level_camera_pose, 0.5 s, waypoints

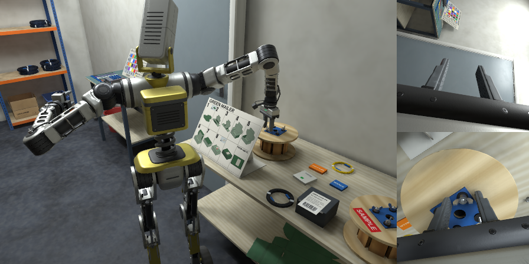R 361 676 1359, 1 100 0, -37 0 93, 43. L -685 491 1387, 7 0 100, 0 -100 0, 50. Base. Camera 1620, -1 46 89, 100 2 0
R590669590501600500463500593043 L329623597507500600500400500050 B500500500

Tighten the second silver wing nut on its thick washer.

R590669590500600501401500517043
